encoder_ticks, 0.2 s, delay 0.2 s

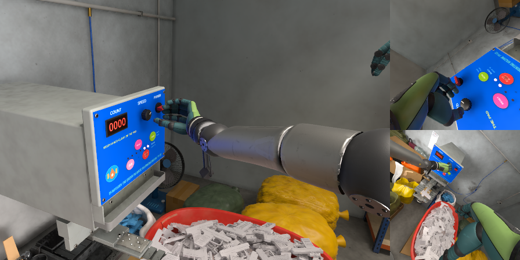R joints 133 16 -61 78 100 -108 46, 391 0 1509, 0 0 -100, 89 46 0, 96, tips 15 -12 123, 21 106 124, 4 106 125, -13 107 122, -28 104 102. L joints -42 143 21 75 -36 -19 85, 792 417 1346, 85 53 0, -53 85 -5, 31, tips 15 -23 124, 20 -70 126, 4 -68 125, -12 -63 122, -28 -64 109. Camera 165 754 1570, 76 -55 -34, -57 -82 5
3559,2229,1359,2934,3184,819,2566,96,15,-12,123,21,106,124,4,106,125,-13,107,122,-28,104,102,1572,3671,2290,2905,1639,1832,3013,31,15,-23,124,20,-70,126,4,-68,125,-12,-63,122,-28,-64,109

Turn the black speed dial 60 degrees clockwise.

3559,2230,1359,2935,3184,819,2566,96,15,-12,123,21,106,124,4,106,125,-13,107,122,-28,104,102,1674,3639,2267,3089,1836,1764,2794,74,15,-2,125,21,-92,125,4,-92,125,-12,-92,122,-28,-93,108
